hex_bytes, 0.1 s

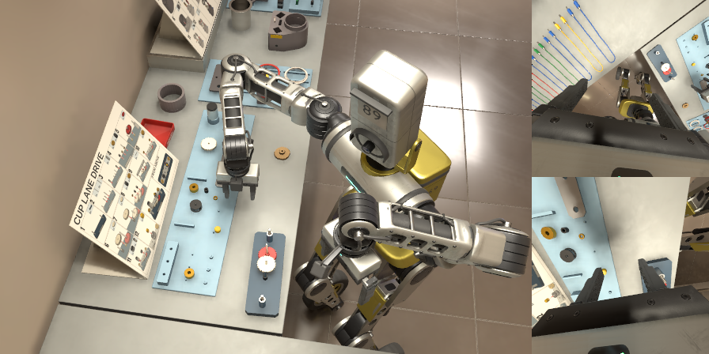R -86 1358 924, 0 100 -1, 100 -1 -9, 62. L 142 1008 501, 0 100 0, -52 0 85, 110. Base. Camera 1482, -1 81 59, 100 1 0

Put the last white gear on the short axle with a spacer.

9157747FC800800800704800800800800800800000800800800
